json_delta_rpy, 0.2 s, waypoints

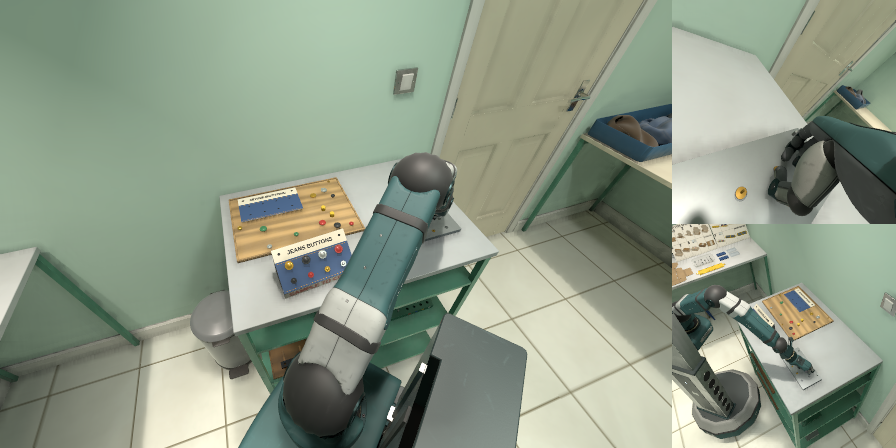R 62 -684 15, 12 -3 -99, -19 -98 0, 3, tips 18 34 106, 19 60 108, 7 43 74. Base. Head -60 46. Camera -20 103 748, 35 -60 -72, -87 -50 0

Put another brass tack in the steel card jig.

{"arm": {"position": {"x": 0.3, "y": 1.2, "z": 5.8}, "rotation": {"roll": 0.0, "pitch": 0.1, "yaw": -0.1}, "thumb": {"thumb_x": 0.0, "thumb_y": 0.2, "thumb_z": 0.0}, "index": {"index_x": 0.2, "index_y": -0.8, "index_z": 0.0}, "middle": {"middle_x": 0.0, "middle_y": 0.1, "middle_z": 0.0}}}
